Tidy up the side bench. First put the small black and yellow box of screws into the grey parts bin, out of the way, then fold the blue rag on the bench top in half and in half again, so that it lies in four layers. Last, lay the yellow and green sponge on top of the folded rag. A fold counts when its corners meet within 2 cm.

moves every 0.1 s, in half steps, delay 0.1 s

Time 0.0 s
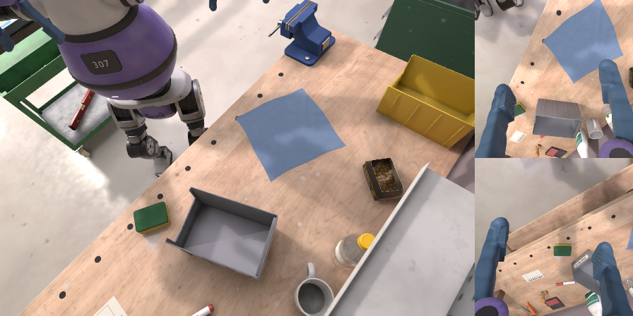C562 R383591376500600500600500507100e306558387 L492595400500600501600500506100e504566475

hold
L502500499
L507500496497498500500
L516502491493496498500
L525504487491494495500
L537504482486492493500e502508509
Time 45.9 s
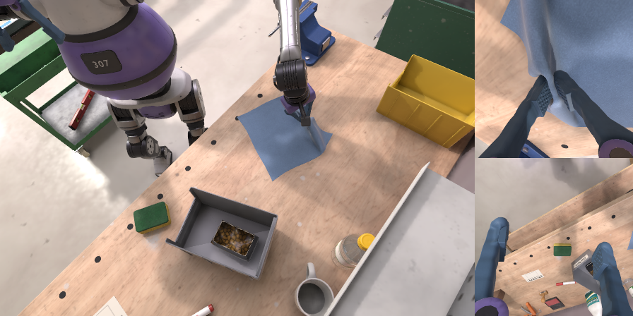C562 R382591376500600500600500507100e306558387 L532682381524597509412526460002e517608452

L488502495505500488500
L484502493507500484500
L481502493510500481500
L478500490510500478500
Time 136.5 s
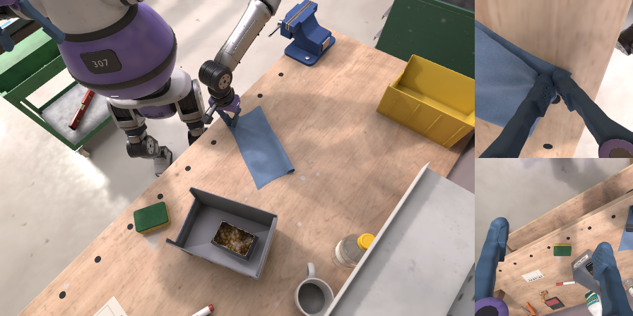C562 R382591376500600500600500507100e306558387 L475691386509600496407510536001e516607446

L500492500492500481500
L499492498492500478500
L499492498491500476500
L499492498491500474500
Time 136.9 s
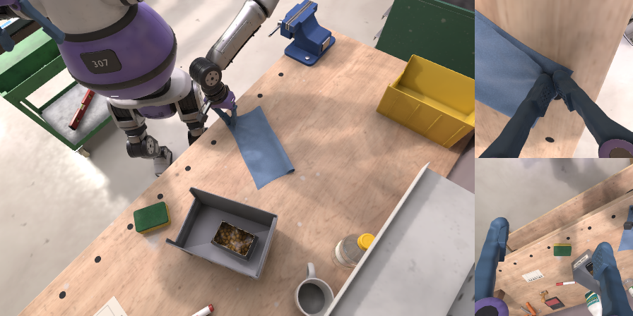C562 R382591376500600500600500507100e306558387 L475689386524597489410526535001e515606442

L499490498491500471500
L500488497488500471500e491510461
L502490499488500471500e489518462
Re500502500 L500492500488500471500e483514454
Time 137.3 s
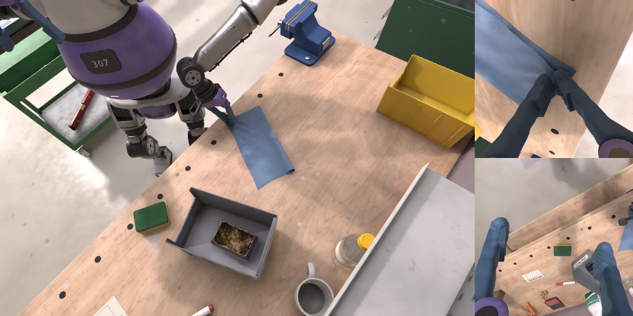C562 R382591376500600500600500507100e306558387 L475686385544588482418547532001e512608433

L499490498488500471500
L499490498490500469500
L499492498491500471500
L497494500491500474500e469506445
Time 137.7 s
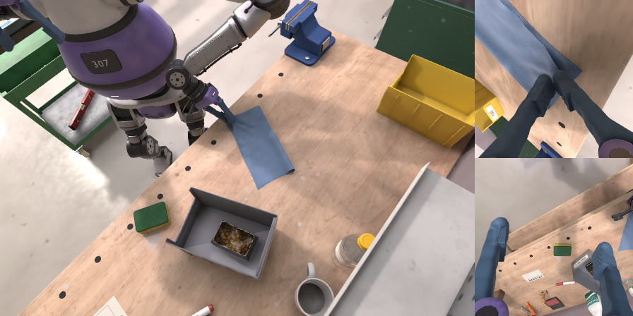C562 R382591376500600500600500507100e306558387 L474684385562574475431567527001e507610422

L497492500489500475500e472506451
L499494498491500476500e472512458
L500496500493500480500e475512464
L498498501494498484500e473506465
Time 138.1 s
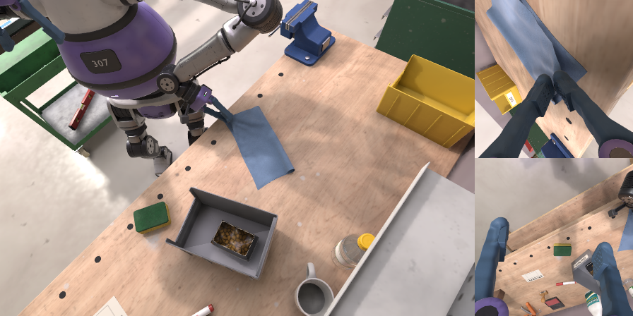C562 R382591376500600500600500507100e306558387 L474683385575559470445581521001e501612412

L498498501494498487500e477500470
L500498500497500490500e481492474
L502500499499500493500e485494482
Le492496491
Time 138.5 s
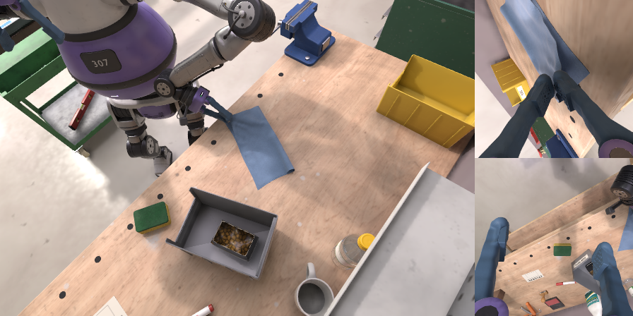C562 R382591376500600500600500507100e306559387 L473683385580551468452586518001e497612406

hold
hold
hold
hold
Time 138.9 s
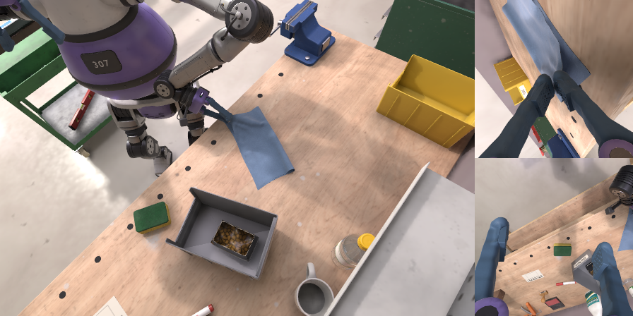C562 R382591376500600500600500507100e306559387 L474683385580550468453586518001e496611406

hold
hold
hold
hold
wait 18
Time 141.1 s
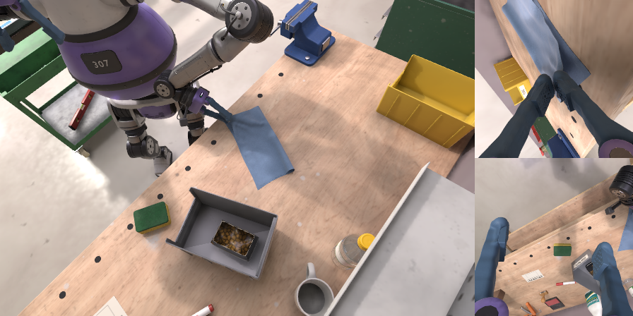C562 R382591376500600500600500507100e306559387 L474683385580550468453586518001e496611406

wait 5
L498500501
L495502504
L493504504500500503500
L491506502
L491508502501500502500
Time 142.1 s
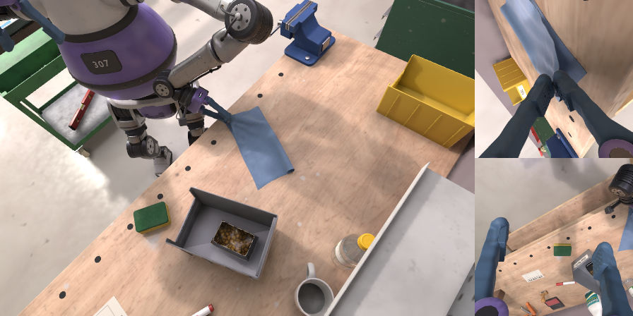C562 R382591376500600500600500507100e306559387 L472684385580551468452586518001e496612405

L490508501501500502500
L490508501500500503500
L490508503500500503500
L493510504503500503500
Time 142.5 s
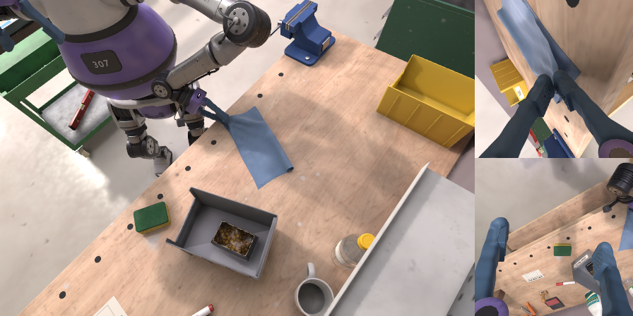C562 R382591376500600500600500507100e306559387 L470685386579553469451585518001e494614404

L494510502
L496508501500500503500
L497506500
L500506500501500502500
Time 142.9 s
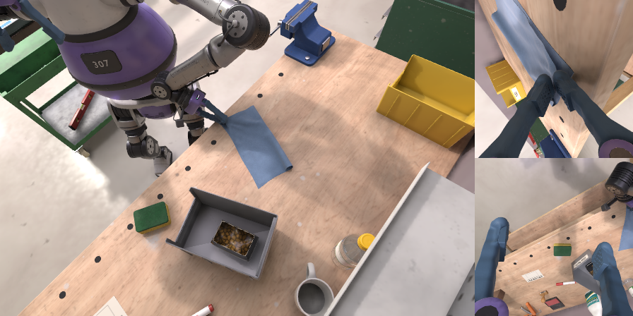C562 R382591376500600500600500507100e306559387 L469687386578554469449584519001e494615404

L500506500
hold
hold
hold
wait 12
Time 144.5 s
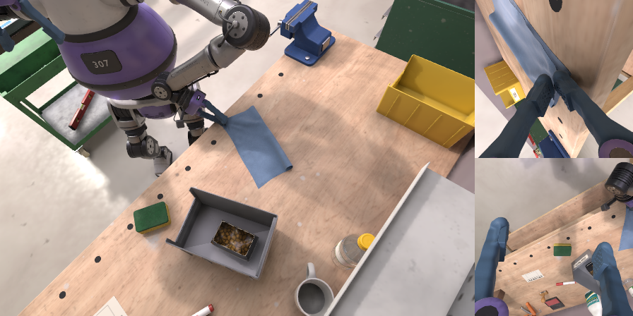C562 R382591376500600500600500507100e306559387 L469688386578555469449584520001e494615404

hold
hold
hold
hold
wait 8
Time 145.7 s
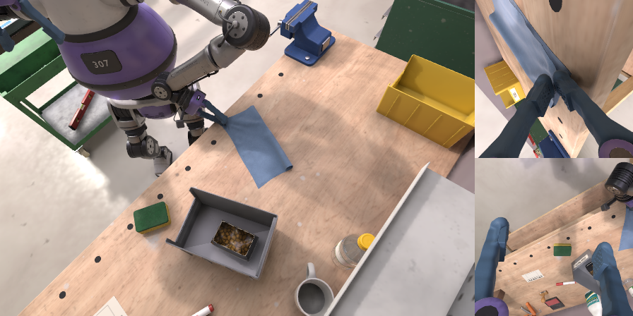C562 R382591376500600500600500507100e306559387 L469688386578555469449584520001e494615404

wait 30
L502496499
L502492496500500500512
L502492499
L500494500
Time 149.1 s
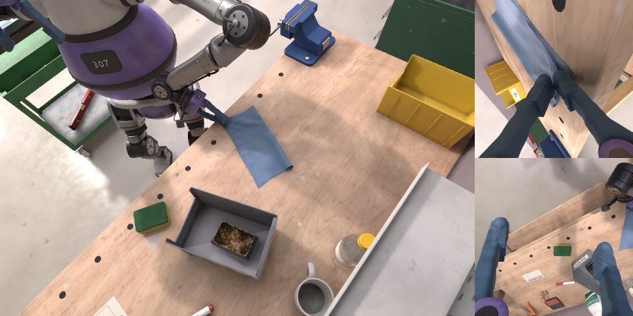C562 R382591376500600500600500507100e306559387 L469687386578555469449584520003e494614404

hold
hold
L500498500
L497494503
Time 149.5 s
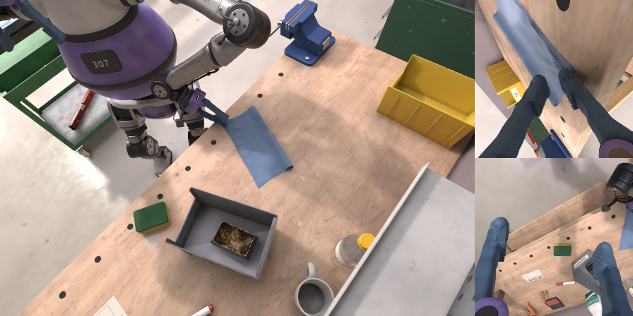C562 R382591376500600500600500507100e306559387 L469686386578555469449584520014e494614404

L491492505501502504500
L487492506505504509500
L484488506509506514500
L482484507510508515500e514472514
